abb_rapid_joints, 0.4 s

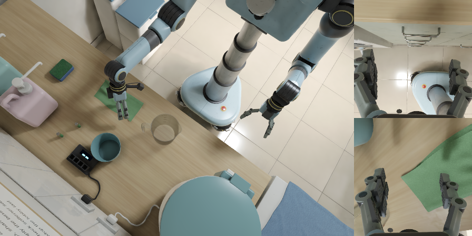R joints 48 6 42 18 -74 31, 679 -255 954, 30 21 -93, -55 -76 -35, 80. L joints -8 8 131 6 -95 5, 393 262 1007, 47 0 -88, -1 -100 0, 104. Torso joints 600. Camera 860 88 2027, -27 -11 -96, -59 80 8
T_ROB_R: MoveAbsJ [48.1,6.0,42.1,18.0,-73.8,30.5], vmax, fine, tool0;
T_ROB_R: g_MoveTo 80.4;
T_ROB_L: MoveAbsJ [-7.6,7.7,131.4,6.4,-95.2,4.7], vmax, fine, tool0;
T_ROB_L: g_MoveTo 104.0;
Set_torso [600.3];

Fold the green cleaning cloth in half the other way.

T_ROB_R: MoveAbsJ [48.2,9.4,41.5,13.0,-79.4,-2.0], vmax, fine, tool0;
T_ROB_L: MoveAbsJ [-7.6,7.7,131.4,6.4,-95.2,4.6], vmax, fine, tool0;
